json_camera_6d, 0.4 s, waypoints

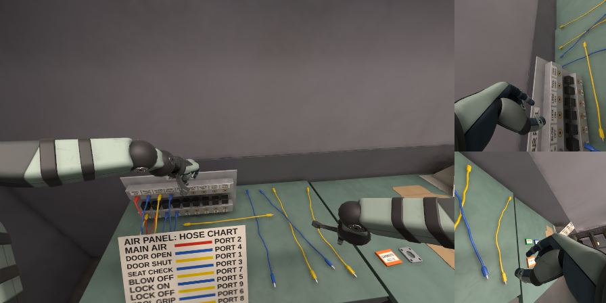R 417 314 553, 14 86 49, 68 -44 58, 17, tips 13 19 105, 13 60 105, 5 37 62, -9 34 55. L -138 107 577, -18 68 71, -57 52 -64, 17, tips 13 -19 104, 13 -60 105, 5 -37 62, -8 -33 55. Base. Camera 1598, 0 -82 -58
{"right": {"position": [0.417, 0.314, 0.553], "rotation": [-0.716, -0.250, 0.652, 0.683, -0.444, 0.580], "gripper": 0.017, "thumb": [0.013, 0.019, 0.105], "index": [0.013, 0.060, 0.105], "middle": [0.005, 0.037, 0.062], "ring": [-0.009, 0.034, 0.055]}, "left": {"position": [-0.138, 0.107, 0.577], "rotation": [0.803, 0.517, -0.295, -0.568, 0.517, -0.640], "gripper": 0.017, "thumb": [0.013, -0.019, 0.104], "index": [0.013, -0.060, 0.105], "middle": [0.005, -0.037, 0.062], "ring": [-0.008, -0.033, 0.055]}, "base": [0.000, 0.000, 0.000]}

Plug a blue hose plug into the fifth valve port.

{"right": {"position": [0.437, 0.447, 0.634], "rotation": [-0.474, -0.387, 0.791, 0.876, -0.291, 0.384], "gripper": 0.016, "thumb": [0.013, 0.019, 0.105], "index": [0.013, 0.060, 0.105], "middle": [0.005, 0.037, 0.062], "ring": [-0.009, 0.034, 0.055]}, "left": {"position": [-0.139, 0.107, 0.577], "rotation": [0.803, 0.517, -0.296, -0.568, 0.517, -0.640], "gripper": 0.016, "thumb": [0.013, -0.018, 0.104], "index": [0.012, -0.060, 0.105], "middle": [0.005, -0.036, 0.062], "ring": [-0.008, -0.033, 0.055]}, "base": [0.000, 0.000, 0.000]}
